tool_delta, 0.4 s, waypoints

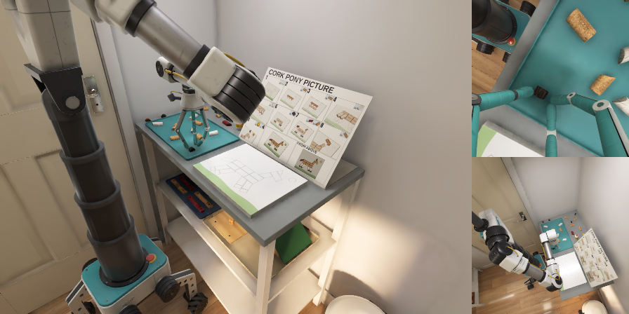R -151 501 866, -1 100 0, 76 1 65, 21, tips 0 -36 199, 6 3 199, -5 5 200. Base. Camera 532, 0 55 84, 100 0 0

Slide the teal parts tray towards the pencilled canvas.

R500500490500500500501t500498501i499499499m501500500 B500500500
